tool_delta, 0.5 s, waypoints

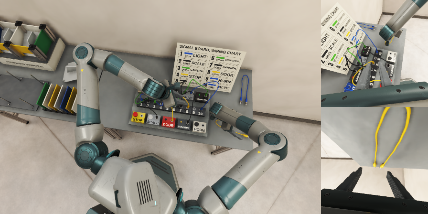R 510 1101 248, 74 57 -34, 42 0 91, 85. L 110 888 374, 56 82 15, 25 0 -97, 25. Base. Camera 1157, 0 94 35, 100 0 0

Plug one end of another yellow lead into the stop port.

R499500507499500499485 L500500500 B500500500
